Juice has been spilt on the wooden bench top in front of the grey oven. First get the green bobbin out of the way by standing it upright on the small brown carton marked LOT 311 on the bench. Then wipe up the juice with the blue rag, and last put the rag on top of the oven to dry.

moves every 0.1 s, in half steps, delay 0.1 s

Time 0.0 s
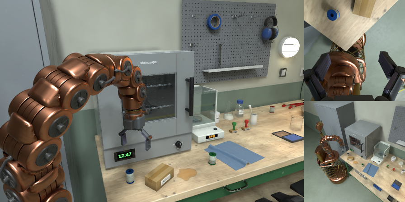C514 R478591423500600500590500456096e455511372

hold
R500494500
R500482500e500482500
R500466500e500464500
R502452500e500454500
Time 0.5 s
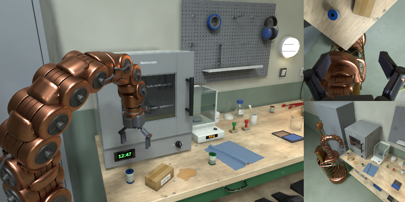C514 R478587423500600500590500456096e455507372

R500446500e498454500
R500452500e498458500
R500460500e500460500
R500462500e502460500
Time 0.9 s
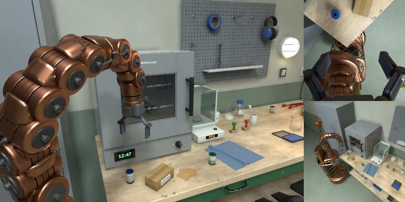C514 R479577423500600500590500456096e455500372

R500462500e502460500
R500472500e502462502
hold
hold
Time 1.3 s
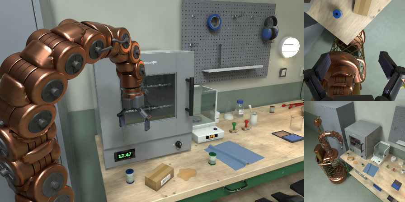C514 R479571423500600500590500456096e455491372

hold
hold
hold
R502500502
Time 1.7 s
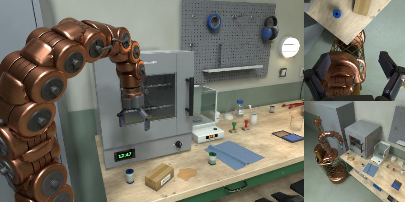C514 R479571423500600500590500456096e455491372

R517508508502502500500
R534518517502506498500
R555530531504508496500
R572540541506510495496
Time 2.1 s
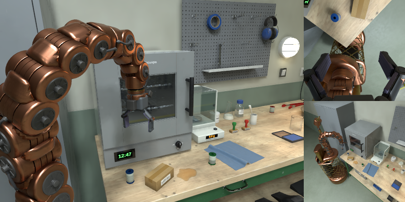C514 R485574427501600501588499453096e459493376

R583548546508512495500
R587550548507514493494
R587550548509514491500
R589550550509512491500
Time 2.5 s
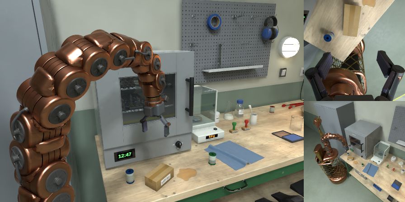C514 R503585437505600505584499445090e471499387

R589548550509512493500
R587550550507514493497
R587552548507514491500
R589548550509514491500
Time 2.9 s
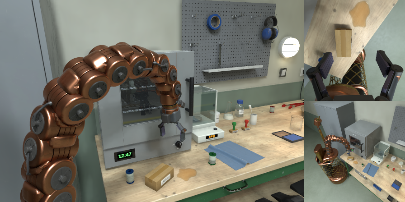C514 R522595448510599509578498437087e483508399

R587550548509514493500
R587550548509512491497
R589550550507512491500
R587550550507514491500
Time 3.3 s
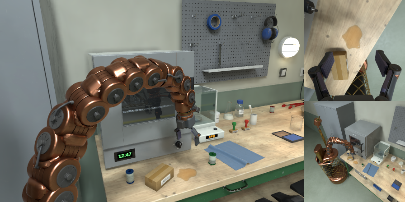C514 R538604456514598513573499431084e491516407

R589548552509514491500
R587550550509514491497
R585548546507512491500
R577542543507510491500
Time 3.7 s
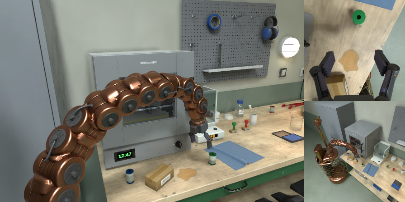C514 R559615468520597516565500424081e503534423

R559534532507508493500
R540524522506506495500
R521510512504504496500
hold
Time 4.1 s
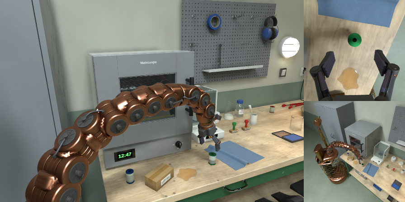C514 R568621473523596518561500421081e507543429

hold
hold
hold
R504518504500500500497
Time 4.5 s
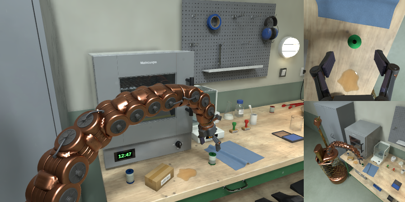C514 R568621473524595519561500421081e506543429

R509536507500500500494
R513550509
R513550509500500500497
R513554511
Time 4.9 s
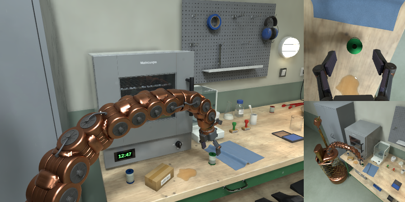C514 R570628474524595518561500421074e508548431

R513558511
R511550509
R509536507
R504520504
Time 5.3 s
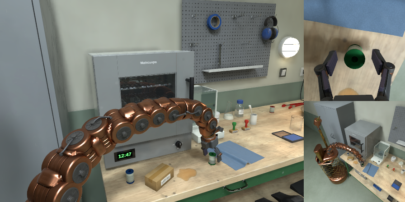C514 R573640477523596518561500421072e511559436

R502508500500500498497
hold
R498498500500500500460
R500498500500500500460
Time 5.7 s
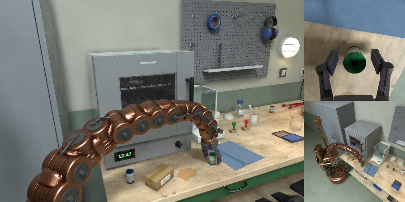C514 R573641477524595518561500421065e511560436

R500500500500500500461
hold
hold
hold
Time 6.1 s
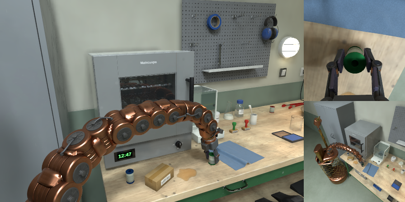C514 R573641477524595518561500421037e511560436

hold
hold
hold
hold
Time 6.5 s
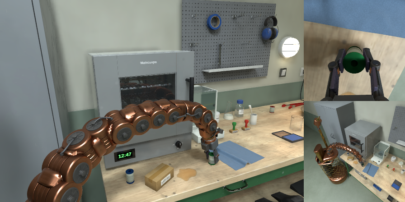C514 R573641477524595518561500421037e511560436

R494480497
R487458495
R475434490
R464422483500498500500
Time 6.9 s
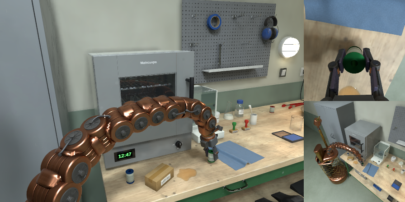C514 R571634476524595518561500421037e509552433

R449426477500494500500e466426459
R437448472500490502500
R429468471498488502500
R424482465498486502500
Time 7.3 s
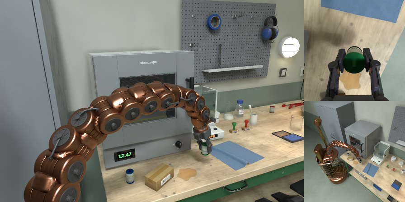C514 R560622471524595520565500424037e504540425

R418494466498486502500
R414498462500484502500
R405500457500482502500
R401498455500480502500
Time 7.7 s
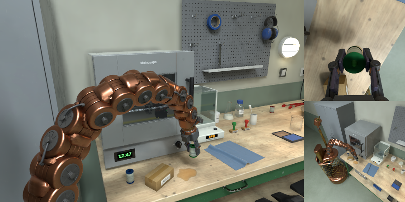C514 R540621462522595522574499432037e496527409

R399500456498480504500
R397500454498480504500
R397500456500482504500
R401500455498482504500
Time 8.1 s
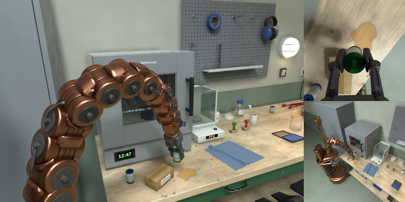C514 R518621453518595525582499443037e486520399

R410502461498482502500
R429516469500486502500
R454530478500490502500
R479534490
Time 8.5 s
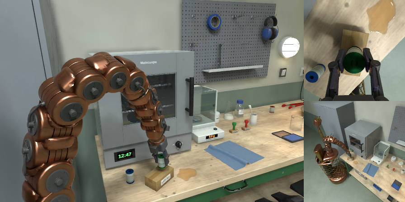C514 R503624446515595527588499452037e478517395

R492532497
R500518500
hold
R500500500
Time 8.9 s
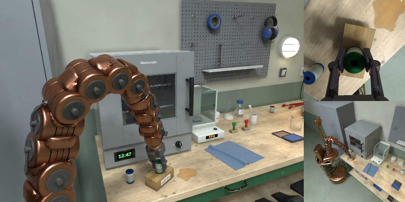C514 R502629446514595526588500452037e479520397

hold
hold
R500500500500500500527
hold
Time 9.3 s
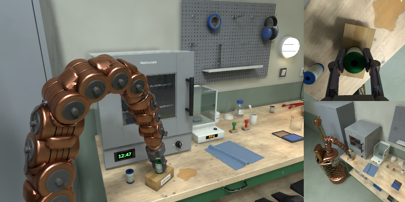C514 R502629446514595526588500452037e479520397

hold
hold
hold
hold
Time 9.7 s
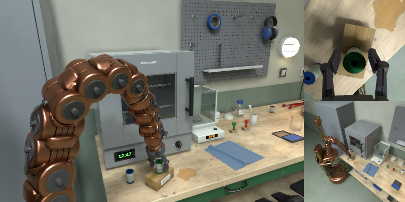C514 R502629446514595526588500452064e479520397

R502492500
R500474500
R500450500
R502424502
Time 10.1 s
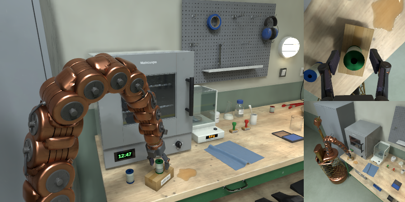C514 R502625446515595527588500452064e478518396

R508418503498498500500
R523434512498492496500
R545458524495486490500
R570488533492478485500
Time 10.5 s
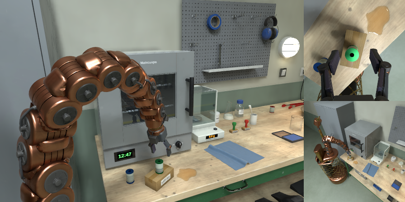C514 R508609448516595526590496457064e477511389

R584510542492472481500
R595520545492470479500
R597522547492470477500
R599524547494470477500
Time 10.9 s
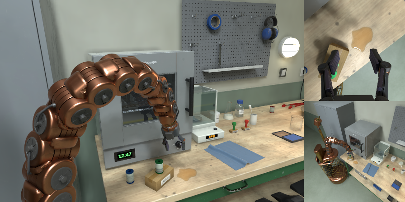C514 R524611456523594525595484475064e484516396

R599524549494468477497
R597524547492468477497
R599522549493470475497
R599522549493470475500
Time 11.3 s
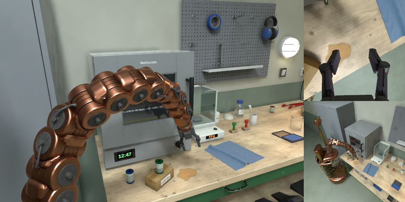C514 R548616467532591526594467501061e496528410

R597522549493468475500
R597522547494470477500
R595520545494472477500
R593520543494472477500
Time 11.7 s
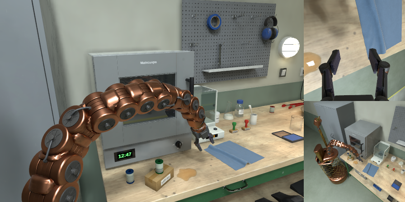C514 R565620475538588529587456520061e500538419

R591518543494472477500e535552553
R588518542494474477500e543550546
R584522540494474478500e544562540
R568518534496478482500
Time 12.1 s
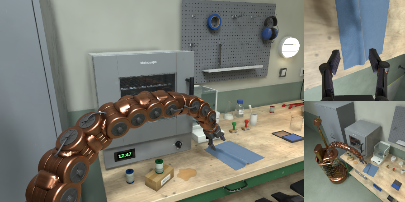C514 R584623484544583533574445539061e508550431

R549514523499486486500
R523508512499492492500
R509506505
hold
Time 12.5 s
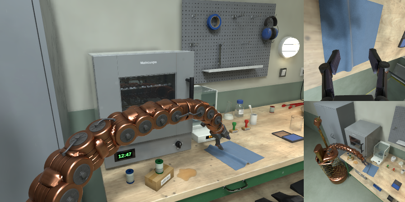C514 R593625489547581535565441547061e513560436

hold
R500500500
R500500500
R504512504
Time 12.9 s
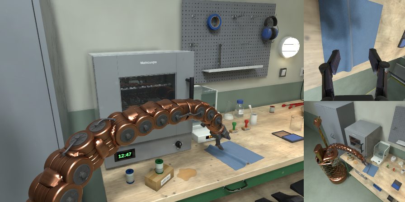C514 R593626489548581535565441547061e513560436

R511528509
R517548512
R519560514
R515554511
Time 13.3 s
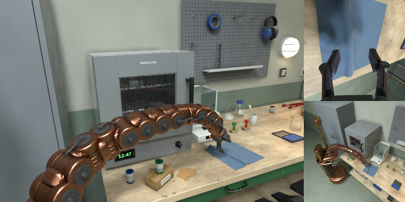C514 R595633491547581535566441547061e515566437

R508540503500500500484
R504526504
R507512505502500498469
R509506507
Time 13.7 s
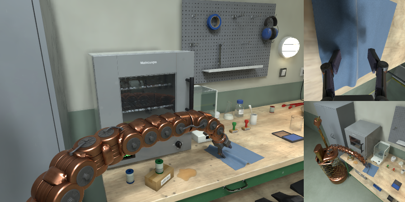C514 R597641492547581535565441547050e518576440

R511506507500500500465
R511508509
R511510509500500500468
R513508507
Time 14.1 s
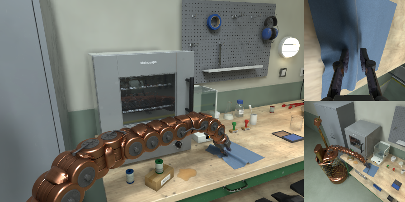C514 R600642494547581535565441547014e519582441

R511510507
R509510505
hold
hold
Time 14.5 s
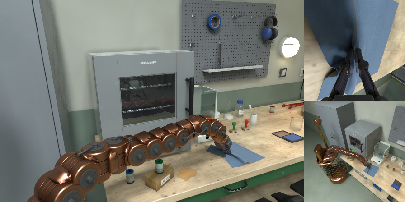C514 R601644495547581535565441547002e521588441

R491484495
R481468488498500502500
R459460476493500509500
R442470463488500517500e473426493
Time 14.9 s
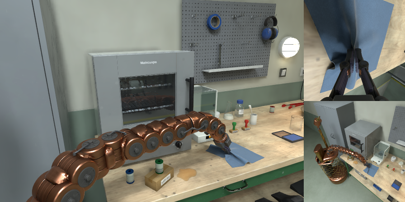C514 R597639492546582534567443548002e518576440

R427480455482500524500e475432492
R422494447477500528500
R420504444475500533500
R418502446475502533500
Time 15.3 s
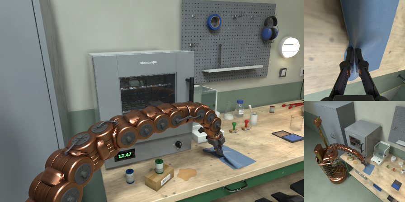C514 R583637483532591525574459554002e514565438

R420502444475502533500
R420502444475500533500
R422504445477500530500
R427510451478500526500
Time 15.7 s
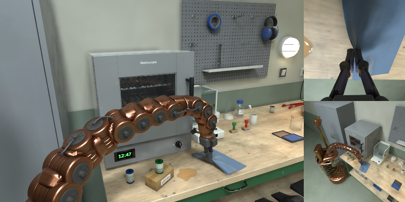C514 R564637471510599507580488559002e511554435

R442520459484500520500
R455526468491500513500
R470528479
R481522486
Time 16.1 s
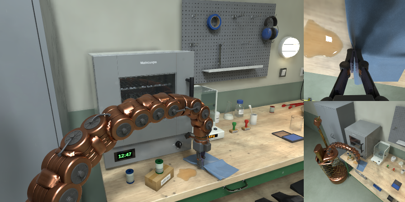C514 R553642464500600501581499559002e510552433

R489516491
hold
hold
R500502500
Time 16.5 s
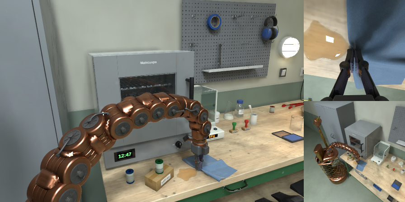C514 R552644463500600500581500559002e509552432

hold
R489502495
R473502487
R453500476
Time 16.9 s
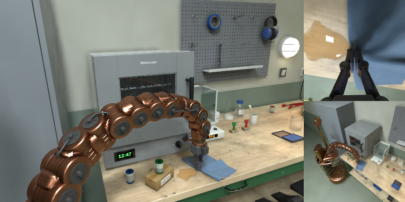C514 R549644462500600500581500559002e508550431

R439500468
R428502463
R424500465
R436502480
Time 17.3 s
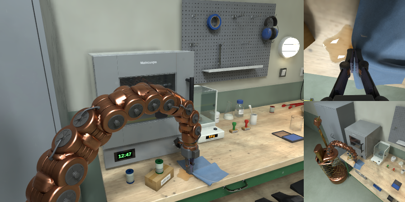C514 R535644455501600501581499559002e503541423

R452502503
R465502532
R465502552
R480502560
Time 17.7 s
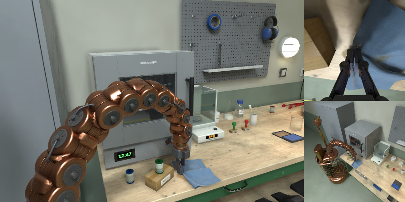C514 R527644458500600500581500559002e500539424

R510502557
R541502544
R562500522
R576502497
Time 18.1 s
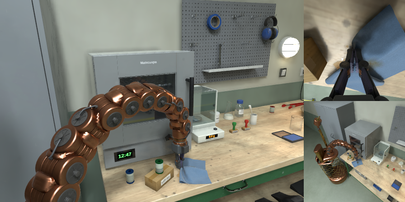C514 R532644468499600500581501559002e500545434

R573502469
R559500448
R542500432
R516502422
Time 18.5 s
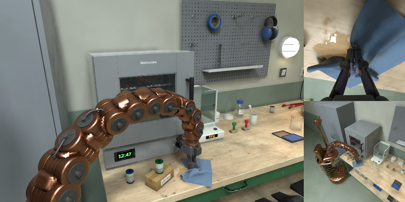C514 R544644459500600500581500559002e507547427

R490500423
R461500433
R441502454
R434500482
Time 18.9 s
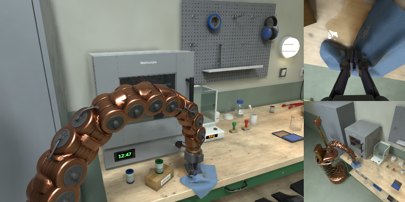C514 R538644446501600501581499559002e506540415

R439500514
R452502545
R474500567
R487500576
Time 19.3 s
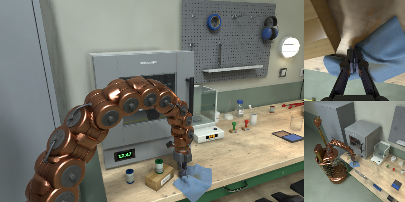C514 R528644451500600500581500559002e501538418

R489502569
R503502556
R537500545
R563502526
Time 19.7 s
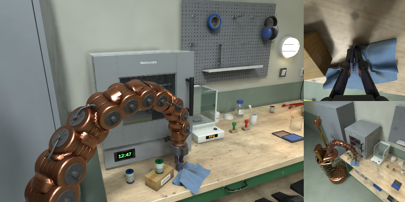C514 R529644465499600500581501559002e499543431

R579500504
R572502475
R557502448
R533502430
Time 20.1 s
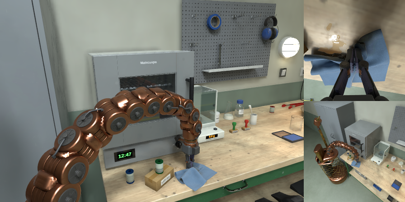C514 R543644461500600500581500559002e506547429

R508500421
R483500425
R458498440
R449484469
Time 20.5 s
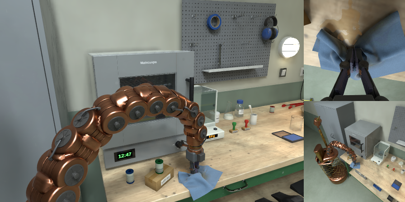C514 R542644448501600501581499559002e508543419

R448464499
R456450526
R458446546
R459458556
